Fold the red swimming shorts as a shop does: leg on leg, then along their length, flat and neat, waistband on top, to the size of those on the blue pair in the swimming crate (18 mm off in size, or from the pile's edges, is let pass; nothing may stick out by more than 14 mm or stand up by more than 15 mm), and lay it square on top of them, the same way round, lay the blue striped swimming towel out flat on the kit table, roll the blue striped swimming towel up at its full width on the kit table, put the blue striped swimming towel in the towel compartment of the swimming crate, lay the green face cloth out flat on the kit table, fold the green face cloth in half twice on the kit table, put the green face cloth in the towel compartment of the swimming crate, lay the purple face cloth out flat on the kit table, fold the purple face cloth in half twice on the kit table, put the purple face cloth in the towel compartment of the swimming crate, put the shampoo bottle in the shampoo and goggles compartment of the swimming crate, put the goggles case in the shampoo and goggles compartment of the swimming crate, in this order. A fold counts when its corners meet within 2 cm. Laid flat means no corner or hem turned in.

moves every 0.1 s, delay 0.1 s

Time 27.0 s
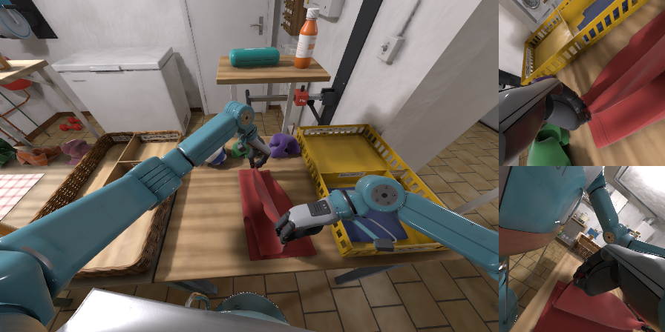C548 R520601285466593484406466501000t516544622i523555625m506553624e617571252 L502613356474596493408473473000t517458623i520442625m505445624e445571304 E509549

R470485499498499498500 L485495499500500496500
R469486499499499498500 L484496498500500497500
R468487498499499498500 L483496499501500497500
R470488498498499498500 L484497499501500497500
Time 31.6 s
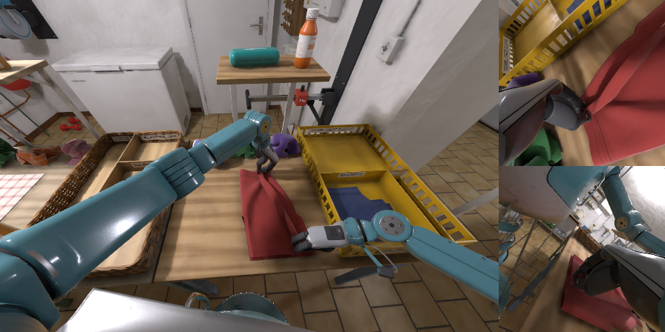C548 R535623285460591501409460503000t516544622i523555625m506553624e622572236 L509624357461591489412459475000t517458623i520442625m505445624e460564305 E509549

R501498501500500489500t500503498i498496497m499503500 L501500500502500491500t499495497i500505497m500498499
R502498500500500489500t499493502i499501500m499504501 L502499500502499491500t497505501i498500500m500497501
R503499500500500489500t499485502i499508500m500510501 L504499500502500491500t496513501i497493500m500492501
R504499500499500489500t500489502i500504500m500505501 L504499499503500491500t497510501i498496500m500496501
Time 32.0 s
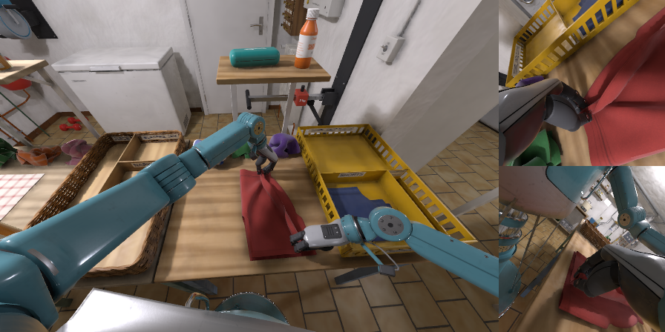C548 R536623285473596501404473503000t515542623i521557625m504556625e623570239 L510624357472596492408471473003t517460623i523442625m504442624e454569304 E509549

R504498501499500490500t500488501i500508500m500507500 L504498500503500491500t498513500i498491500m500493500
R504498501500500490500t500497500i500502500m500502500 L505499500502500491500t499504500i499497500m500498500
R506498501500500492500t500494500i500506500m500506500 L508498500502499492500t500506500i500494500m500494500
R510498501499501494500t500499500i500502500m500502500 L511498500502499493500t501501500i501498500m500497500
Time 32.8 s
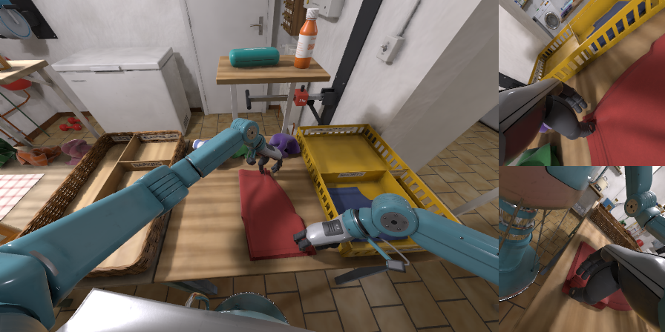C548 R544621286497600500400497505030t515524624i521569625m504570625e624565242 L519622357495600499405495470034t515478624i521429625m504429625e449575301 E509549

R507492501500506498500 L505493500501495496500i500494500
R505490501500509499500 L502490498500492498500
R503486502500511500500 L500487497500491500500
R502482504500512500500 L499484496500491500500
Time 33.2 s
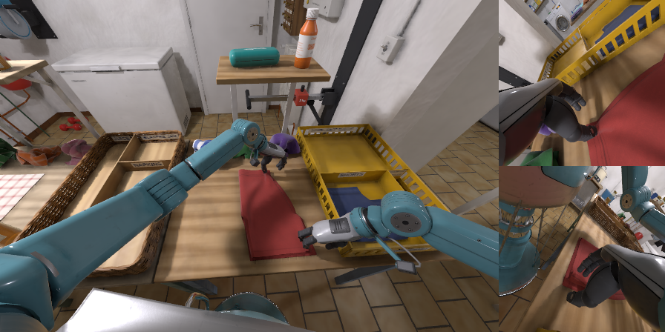C548 R547619287500600500401500513046t515516624i521577625m504577625e625563241 L521619357500600500407500463046t515484624i521422625m504423625e448577300 E509549

R502479506500512500500 L498480495500491500500
R502477506500512500500 L498477493500490500500
R501473506500512500500 L497474492500490500500
R500473505500511500500 L496474493500491500500
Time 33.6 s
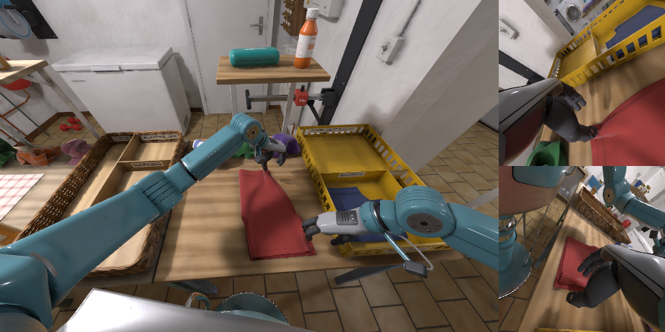C548 R548610289500600500405500530047t515516624i521577625m504577625e627559239 L521611355500600500413500451047t515484624i521422625m504423625e445578300 E509549

R500483504500507500500 L497483496
Le498497503
hold
R500500500
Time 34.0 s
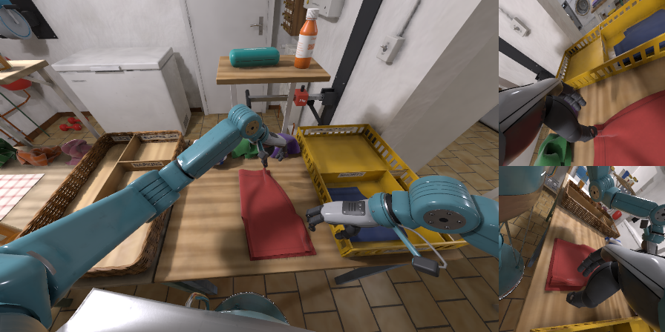C548 R548602290500600500408500540047t515516624i521577625m504577625e628557240 L519604353500600500417500444047t515484624i521422625m504423625e443577300 E509549

R499501499500499500500t500504500i500497500m500497500 L499501500t500497500i500503500m500503500
R492507497500495499500t501506500m500499500 L493507503500504499500t500495500m500502500
R484514494499492498500t501513498i500492499m500496499 L486513505501509497500t501486498i500508499m500504499
R481517493499490498500t500504500i500496500m500496500 L482516507502511496500t500496500i500504500m500504500
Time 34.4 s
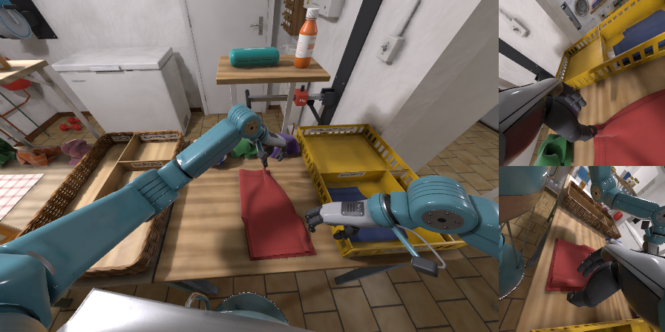C548 R547603290501600500407500537042t515519624i521575625m504576625e627558241 L518605353501600500416501446042t515482624i521424625m504425625e442577300 E509549

R482517493500489498500t500506499i500495499 L483515506502511496500t500495500i500504500m500503500
R484516494500489498500t501517496i499488498m500493499 L486515505501511496500t501485497i500511498m500507499
R486515495500490498500t500501500i500497500m500497500 L487514505501512496500t500499500i500504500m500504500
R488515496499490498500t500499501i500498501m500496500 L489514505501512496500t499500501i500503500m500504500
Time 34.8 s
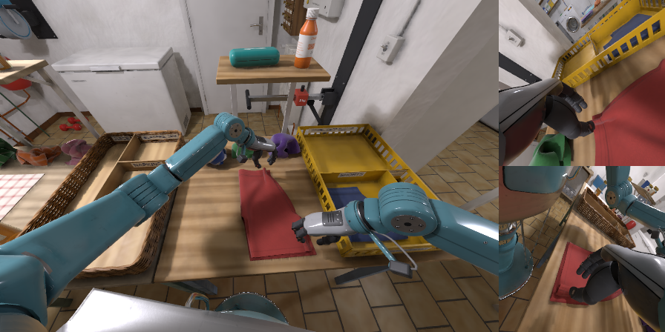C548 R538611287504600500402504521018t516534622i521564624m504569625e621566248 L511612356507600502408508462020t516468623i521435624m504431625e435580298 E509549

R490515496499490499500t499496503i500500502m500497501 L490514504502511496500t499503502i500501501m500503501
R493514497499490499500t500500501i500497500m500496500 L493514502502511496500i500503501m500504501
R496513498500490498500t500503500i500495500m500495500 L496513501501510497500t500496500i500503500m500505500
R498513499t500503500m500495500 L499513501501507498500t500497499m500501499
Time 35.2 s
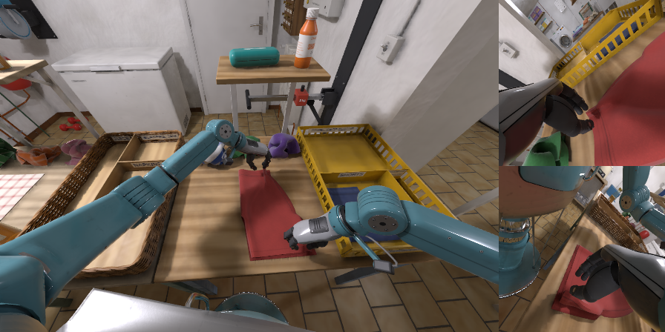C548 R535617285506600499401506508020t515530624i521564626m504566625e618570251 L508617357513599503404513477020t515471624i521436625m504434626e434580298 E509549

R499514500500498500500t500504499i500498499m500499500 L499513500t501487496i500508497m500504498
R500514500t501514496i500492497m500497498e499502500 L500514499500500500500t500499500i500501500m500502500
R500512500t500501500i500499500m500499500 L500513500t500497500i500502500m500501500
R500510500t500507498i500495499m500496499 L500511500t501488496i499508498m500504499
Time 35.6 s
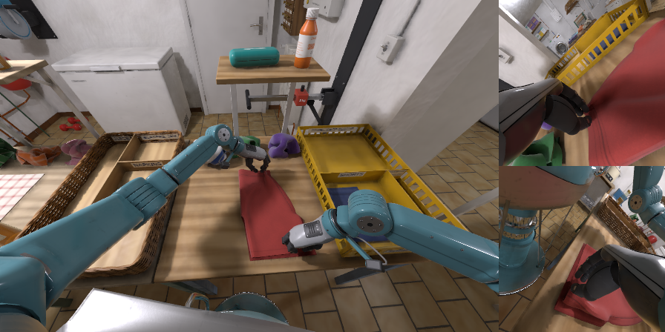C548 R535623285507600499400507503009t516536623i521558624m504562625e617571252 L508622357515599503403515483007t516462622i521442624m504439624e435581297 E509549

R500507500t501507497i500495498m500496499 L500507500t502481492i499513495m500507497
R501503500t500505498i500497499m500498499 L502504500500500501500t501489496i500507498m500504499
R503501500500500501500t500494502i500505502m500503501 L503501501500500503500t500506502i501496501m500497501
R504500500500500502500t499485503i500512502m500508501 L504500501499500503500t500517504i501488502m500490502
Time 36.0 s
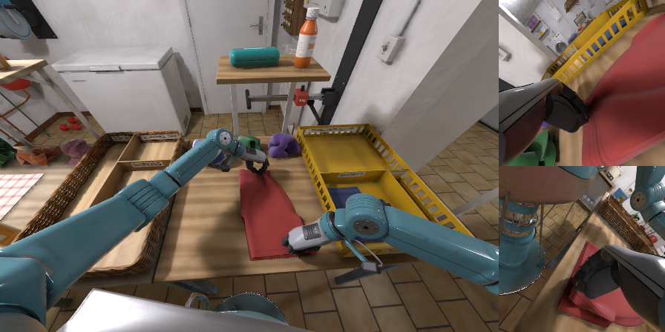C548 R535625285507600500400507503000t516543621i521554623m504558624e617572251 L508626357514599503403515482000t515455620i520446623m504444623e436582297 E509549

R504500500t499489503i500509502m500505502 L504500500499500503500t500515504i500491502m500494502
R504501500500500501500t499485502i500514501m500509501 L504501501t499520503i500486502m500492501
R504501500t500489502i500508501m499505501 L503502501500500502500i500492501m500497501
R504501500t500490500i500512500m499510500 L503502501500500503500t500520502i500488501m499491501
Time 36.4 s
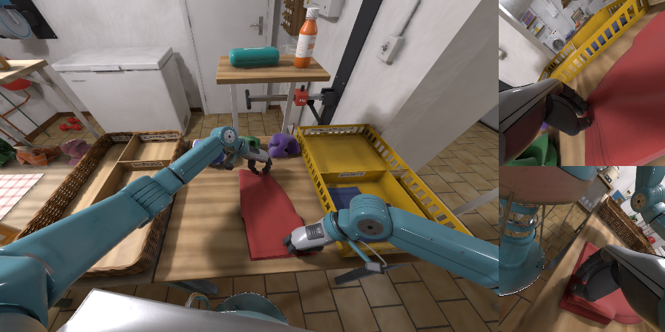C548 R536625285505600500400505503020t515530624i521564625m504565625e618571250 L509625358511599502402511482016t515467623i521435625m504436625e439580298 E509549

R504501500500500501500t500499500i500507501m500505501 L502503500t500514501i500494500m500496500
R503501500t500496500i501512500m500510500 L502503500499500502500t500518501i500490500m500492500
R503501500t500498500i501508500m500506500 L502504501t499514500i500494499m500497500
R503501500t500493500i501512500m500510500 L502504501t500517499i500492499m500493500
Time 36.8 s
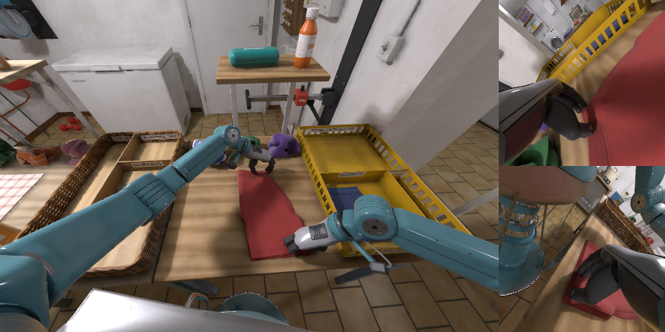C548 R538625285504600500400504503036t515523625i521574625m504573625e619570248 L511625358508600502402508482037t515480624i521425626m504429625e441579299 E509549

R504501500t500496500i500506500m500506500 L501504500500500501500i500499500m500496500
R503501500t500493500i500509500m500509500 L501504500t499514499i500498500m500494500
R503501500i500506500m500506500 L502503501500500501500t500513499i500497500m500493500
R503501500500500501500t500493500i500508499m500508500 L502503501t500510500i500497500
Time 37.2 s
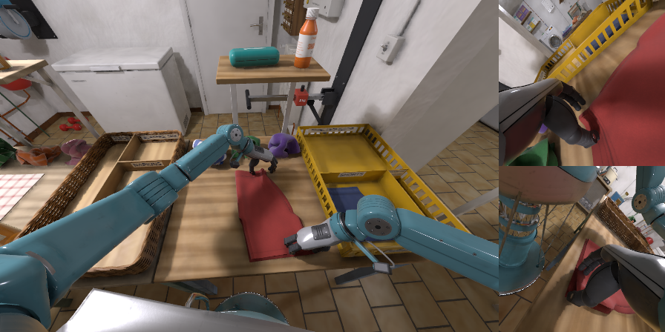C548 R539625285503600500400503503051t515517625i521583625m504583625e620569247 L512625358506600501402507482057t515493623i521420625m504422625e442578300 E509549

R503501500i500505499 L502503501t500506500
R502501500i500503500m500503500 Lt499501501
Ri500499500m501500500 L500503500500500500500t499498501
Ri500497500m501499500 L499503500t499496501
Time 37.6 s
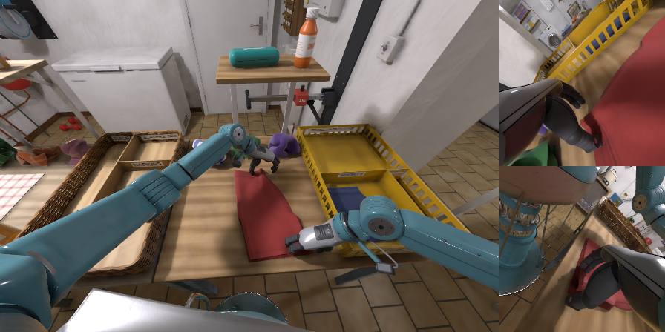C548 R540625285502600500400502503064t515511625i521590625m504589625e621569246 L513625359505600501402506482068t515500623i521417625m504417625e444577300 E509549

Rt500501500 L499503500500499500500t499498500i500501500m500501500
R501498501500504500500i500494501m500495501 L499500500499496500500t500494500
R502495501500509500500i500494501 L499497499499492500500t500493500
R503489502500511500500m500495501 L498492498500489501500t500493500m500501500
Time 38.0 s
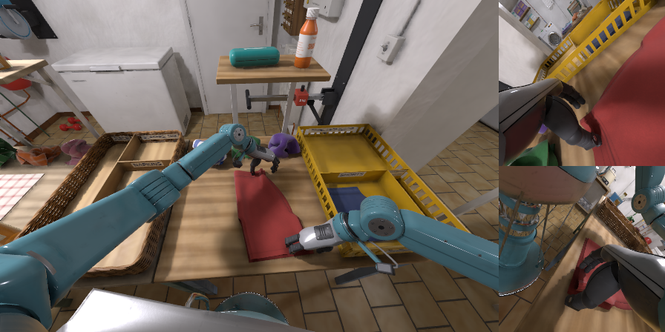C548 R541625285502600500400502505061t515511625i521587625m505587625e621568246 L513625358504600501402504480065t515498624i521417625m504417625e444577300 E509549

R505484504500511501500t500504500i500497500m500499500 L496486497500488501500t500493500i500501500m500502500
R506479506500511501500t501514498i500492499m500497499 L495481496499488501500t500496500i500502500m500501500
R507475507500512501500t500501500i500499500m500499500 L495477496499489502500t501490500i500508500m500504500
R507472507500511501500t500505500i500495500m500495500 L495473496499489502500t500498500i500501500m500501500
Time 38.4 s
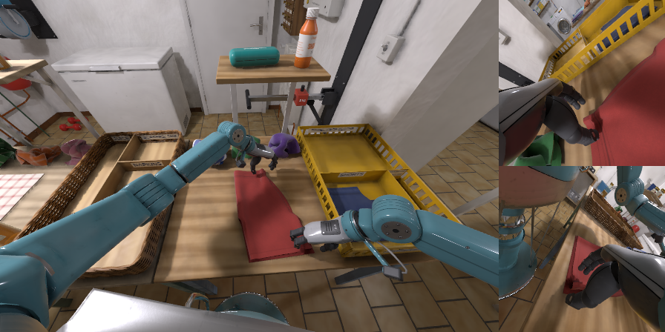C548 R542619286501600499402501521051t515516624i521580625m504583625e624565243 L512620357502600501407503464056t515490624i521418625m504419625e439579299 E509549

R508472506500510501500t500494500i500502500m500498500 L495473496499490502500t500491500i500505500m500504500
R505481504500507500500t500496500 L496482498500494501500t499502500i500497500m500499500
Ri500503500 Lt500502500
R500500500500500500500 L500500500
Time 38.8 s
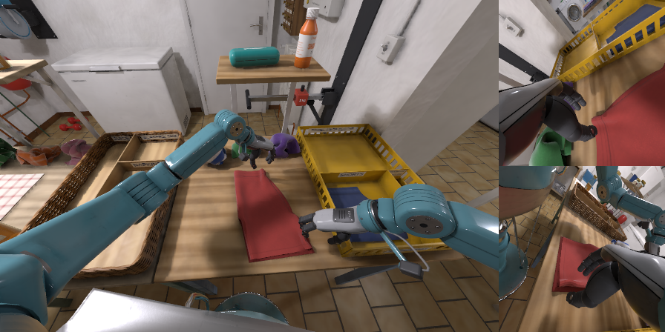C548 R545608289500600499406501535049t515515624i521579625m505580625e627560241 L510609356500600500413500452046t515483624i521423625m504421625e436578300 E509549

hold
R500500500
hold
hold
R497501508500506500500 L488500489499493500500
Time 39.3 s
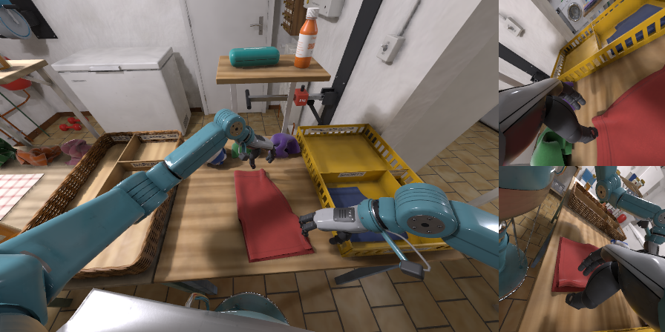C548 R545608289500600499406501535052t515513624i521580625m505580625e627560241 L510609356500600500413500452052t515486624i521420625m504420625e436578300 E509549

R494501515500512501500 L476500478499486500500
R492500517500514501500 L471500474499483499500e466515481
R493500516499514500500 L474500475499483499500
R494502516499514500500 L477501475499484500500
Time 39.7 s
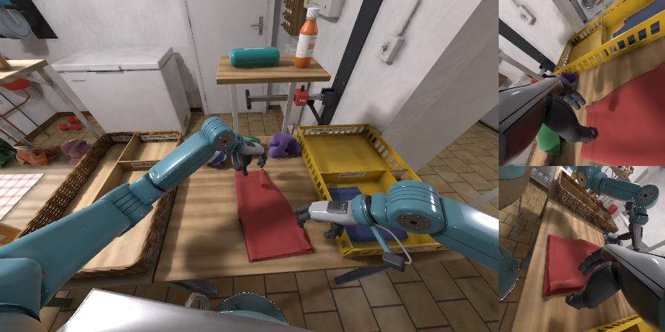C548 R543608295499600499413500550052t515513624i521580625m505580625e625563244 L501609347501600499423500436052t515486624i521420625m504420625e427583294 E509549

R493502516500514501500t500501500i500499500 L480501475499484500500t500499500i500501500
R492502515500514501500 L484501476499484500500m500501500
R492502515499514500500 L488501476499483500500
R492502515499514500500 L492501477499483499500
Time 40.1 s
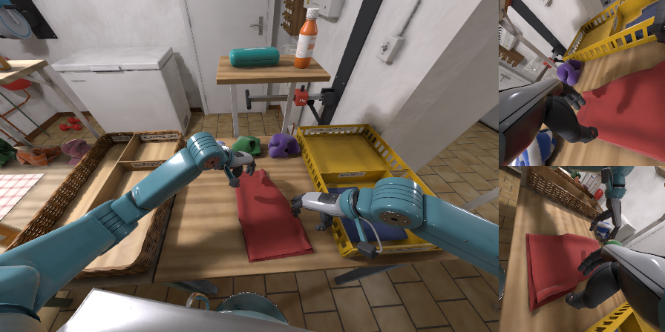C548 R540609301498600498425500566051t515514624i521580625m505580625e621567248 L493610337502600499441500419050t515486624i521420625m504420625e418588287 E509549

R491502515500514500500 L496501477499484499500
R490504514501513500500 L501502476499487500500
R489506514501511500500 L505504474500489501500
R488508515501510500500 L509507473500489500500
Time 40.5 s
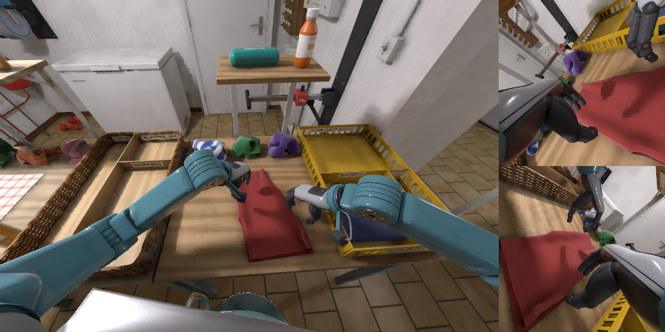C548 R536611307498600498440500580050t515514624i521579625m505580625e615573253 L492610326503600499460500408050t515486624i521420625m504420625e419593280 E509549

R487509515501510500500 L511510473500489500500
R488511513501510501500 L512512475500489500500
R500500500500500500500 L500500500500500500500
hold
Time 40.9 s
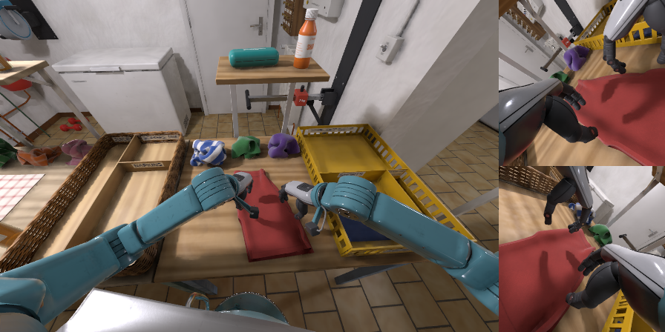C548 R530615313496600499451499587050t515514624i521579625m505580625e607579258 L494612320504600500470501405050t515486624i521420625m504420625e422597276 E509549

R502496498
hold
hold
hold
Le498497503
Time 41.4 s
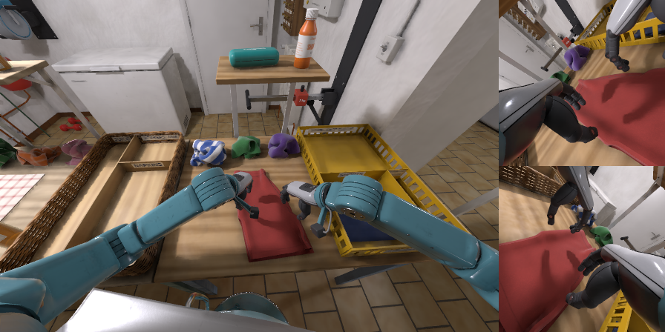C548 R532613312497600499447500585050t515514624i521579625m505580625e609577257 L494612320503600500470501405050t515486624i521420625m504420625e422597276 E509549

Le495495506
Le494493508
hold
hold
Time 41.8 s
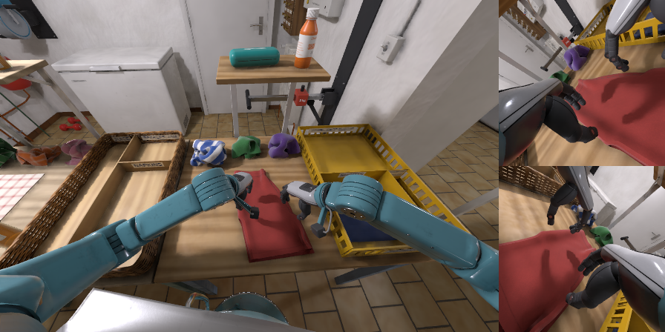C548 R532613311497600499447500585050t515514624i521579625m505580625e609577257 L494612320503600500470501405050t515486624i521420625m504420625e421595279 E509549

L499500501
hold
L500500500
R500501500
Re499497498 L500501500e499496497
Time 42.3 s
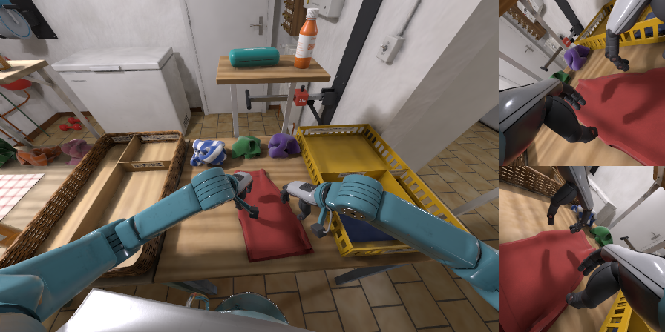C548 R532613312497600499447500585050t515514624i521579625m505580625e609577257 L494612320503600500470501405050t515486624i521420625m504420625e421595278 E509549

R500501500e499493495 L500501500e497492494
Re498490493 L500501500e496488492
Re497488492 Le496486491
Re497486492 Le496484490
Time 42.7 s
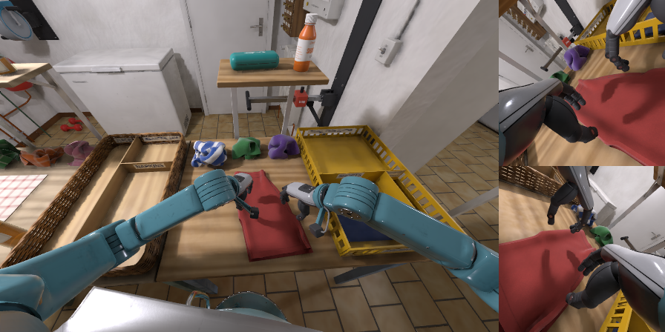C548 R532616313497600498447500585050t515514624i521579625m505580625e609578256 L494616321504600500470501405050t515486624i521420625m504420625e420595278 E509549

R500501500e496485492 Le496482490
Re496486492 L500501499e496482490
Re496486493 Le497483491
R501500500e497488494 L500500500e498485492
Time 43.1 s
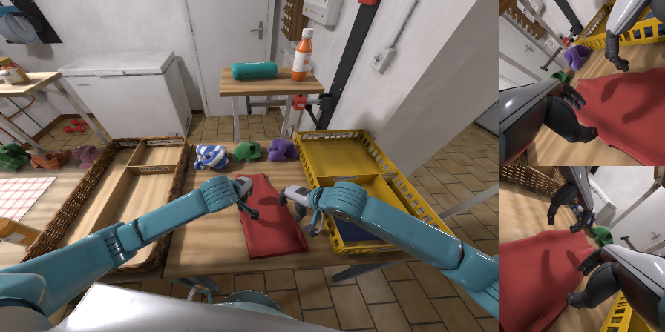C548 R533625316497600498447500585050t515514624i521579625m505580625e608580256 L495624324503600500470501405050t515486624i521420625m504420625e419596277 E509549

Re497490495 Le499488494
R500499500 L500499500
Re499496499 Le499496498
hold
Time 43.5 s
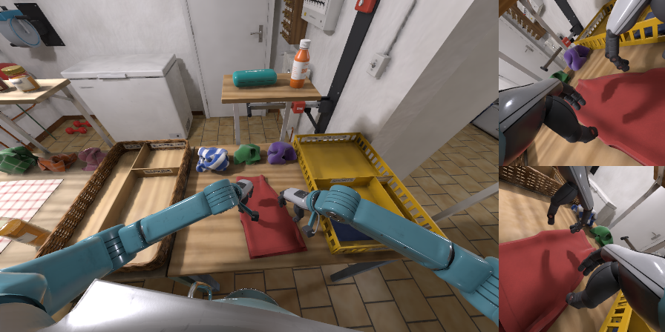C548 R533630317497600498447500585050t515514624i521579625m505580625e607582256 L495630326503600500470501405050t515486624i521420625m504420625e419597276 E509549

hold
hold
hold
R497504503500502500500 L503504494500498500500
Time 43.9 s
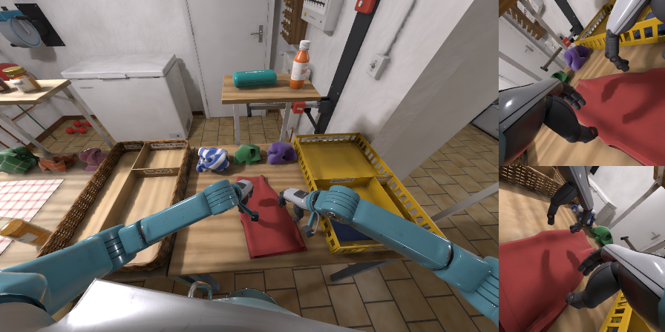C548 R533631317497600498447500585050t515514624i521579625m505580625e607582256 L495630326504600500470501405050t515486624i521420625m504420625e419597276 E509549

R494508505500505500500 L506509488500495500500
R493510506500506500500 L508511486501494500500
R494509506501506500500 L508510487501494500500
R495509505501505500500 L506509489500494500500
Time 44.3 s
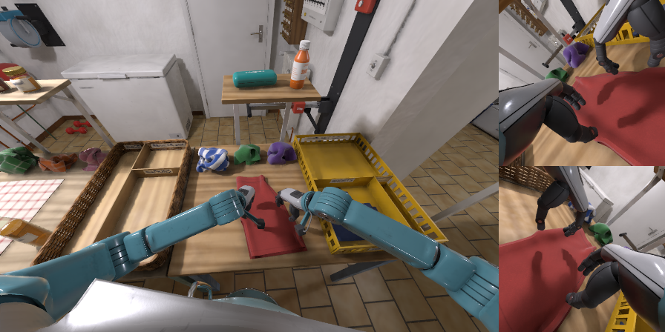C548 R531634320497600499453500588050t515514624i521579625m505580625e604584256 L498634321503600501476501403050t515486624i521420625m504420625e421599273 E509549

R496509504501505501500 L505509491500494500500
R498509503501506501500 L503509493501494500500
R498508502501505500500 L502509496501494500500
R498508501500503500500 L501509498
